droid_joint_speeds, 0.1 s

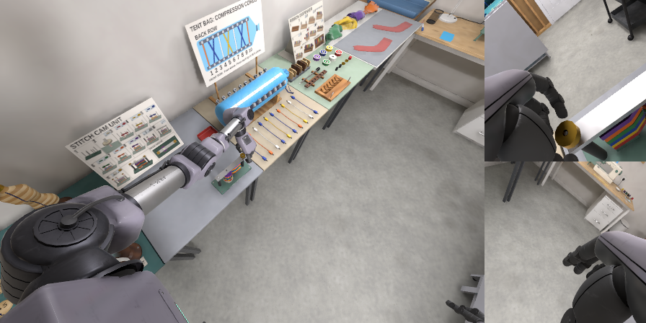R joints -8 58 125 41 -69 32, 455 -425 329, 0 0 -100, 100 0 0, 96, tips 15 -12 123, 26 105 124, 5 106 125, -16 106 122, -40 102 103. L joints 45 17 33 44 -92 -110, 534 363 112, -2 5 -100, 6 100 5, 26, tips 15 -18 108, 23 -74 109, 5 -43 74, -11 -40 66, -27 -37 59. Torso joints 802. Base. Head 45 62. Camera 205 45 916, 33 33 -88, 71 -71 0

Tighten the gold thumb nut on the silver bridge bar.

[0.00, 0.00, 0.00, 0.00, 0.00, 0.00, 0.00, 0.000, 0.000, 0.000, 0.000, 0.000, 0.000, 0.000, 0.000, 0.000, 0.000, 0.000, 0.000, 0.000, 0.000, 0.000, -0.15, 0.03, 0.37, 0.06, -0.15, 0.16, 0.73, 0.000, 0.000, 0.000, 0.000, 0.000, 0.000, 0.000, 0.000, 0.000, 0.000, 0.000, 0.000, 0.000, 0.000, 0.000, 0.000, 0.000, 0.000, 0.00, 0.00, 0.00]
